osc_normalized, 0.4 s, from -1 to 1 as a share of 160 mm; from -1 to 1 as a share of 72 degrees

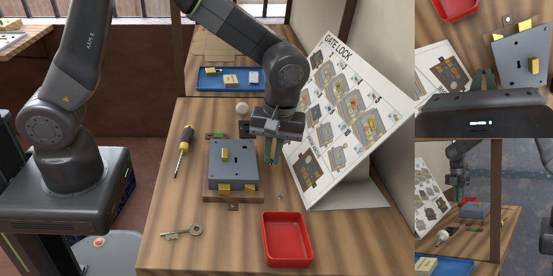R 558 -14 75, 0 0 -100, -97 23 0, 9. Camera 436 -558 537, -4 80 -60, 100 4 -1

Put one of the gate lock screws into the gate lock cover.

[-0.340, 0.198, 0.153, 0.000, -0.005, 0.629, 1.00]
